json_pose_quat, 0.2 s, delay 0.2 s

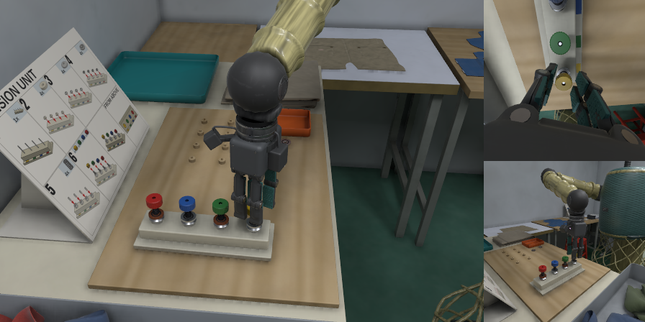R 621 294 906, 0 0 -100, -3 -100 0, 36. Base. Camera 374 843 1426, 36 -73 -58, -90 -44 0
{"arm": {"position": [0.621, 0.294, 0.906], "rotation": [0.000, 1.000, -0.015, 0.000], "gripper": 0.036}, "base": [0.000, 0.000, 0.000]}

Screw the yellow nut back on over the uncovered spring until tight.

{"arm": {"position": [0.621, 0.295, 0.905], "rotation": [0.001, 0.919, 0.395, 0.000]}}
